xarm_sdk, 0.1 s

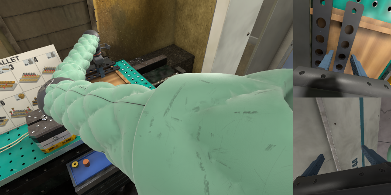R 240 -276 724, 81 8 -58, -57 -10 -81, 110. L 996 226 981, 0 0 -100, -100 -8 0, 50. Base. Camera 135 370 1568, 64 -32 -70, -49 -87 -4
right.set_servo_cartesian([239.8, -276.0, 724.2, -125.4, -1.8, -82.9])
right.set_gripper_position(850)
left.set_servo_cartesian([995.7, 225.6, 980.7, 180.0, 0.1, -85.3])
left.set_gripper_position(389)
base.move(0.0, 0.0, 0.0)

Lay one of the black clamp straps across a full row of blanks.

right.set_servo_cartesian([239.5, -275.7, 724.3, -125.4, -1.8, -82.9])
left.set_servo_cartesian([995.7, 226.1, 981.1, 179.9, 0.1, -85.3])
left.set_gripper_position(80)
